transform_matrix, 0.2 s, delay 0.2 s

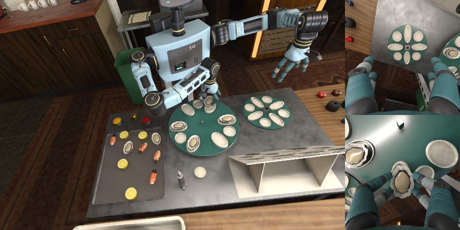R 294 38 123, 0 -1 -100, -75 -66 1, 37, tips 19 -27 130, 19 27 131, -19 26 131, -19 -27 131. L 451 356 272, 0 0 -100, 0 -100 0, 112, tips 19 66 131, 19 -66 131, -19 -66 131, -19 66 131. Base. Camera 864 -310 824, -63 14 -77, 39 91 -15
right matrix: 0.659 -0.753 -0.005 0.294 -0.753 -0.658 -0.013 0.038 0.007 0.012 -1.000 0.123; gripper: 0.037; thumb: 0.019 -0.027 0.130; index: 0.019 0.027 0.131; middle: -0.019 0.026 0.131; ring: -0.019 -0.027 0.131
left matrix: 1.000 0.000 -0.002 0.451 0.000 -1.000 0.001 0.356 -0.002 -0.001 -1.000 0.272; gripper: 0.112; thumb: 0.019 0.066 0.131; index: 0.019 -0.066 0.131; middle: -0.019 -0.066 0.131; ring: -0.019 0.066 0.131
base: 0.000 0.000 0.000

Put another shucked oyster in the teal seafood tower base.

right matrix: 0.659 -0.752 -0.002 0.291 -0.752 -0.659 0.001 0.053 -0.002 0.001 -1.000 0.082; gripper: 0.023; thumb: 0.019 -0.017 0.128; index: 0.019 0.012 0.126; middle: -0.019 0.011 0.126; ring: -0.019 -0.011 0.127
left matrix: 1.000 0.000 -0.002 0.451 0.000 -1.000 0.000 0.356 -0.002 0.000 -1.000 0.272
